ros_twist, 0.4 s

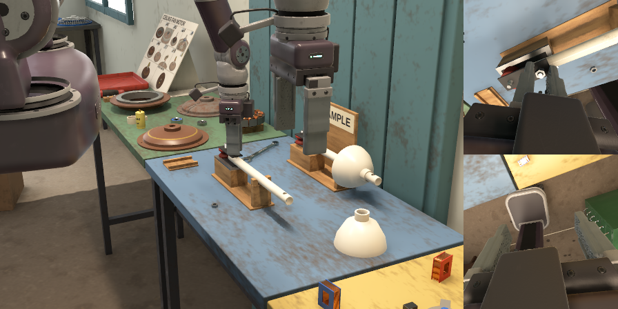R 397 -191 1134, 0 0 -100, 0 -100 0, 94. L 464 365 915, 0 -1 -100, -45 -89 1, 21. Camera 125 -855 1368, 25 90 -35, 96 -27 -2

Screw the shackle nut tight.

right_twist: {linear: {x: 0.000, y: 0.000, z: 0.000}, angular: {x: 0.00, y: 0.00, z: 0.00}}
right_gripper: {position: 0.094}
left_twist: {linear: {x: 0.000, y: 0.000, z: 0.002}, angular: {x: 0.01, y: 0.00, z: 2.23}}
left_gripper: {position: 0.021}
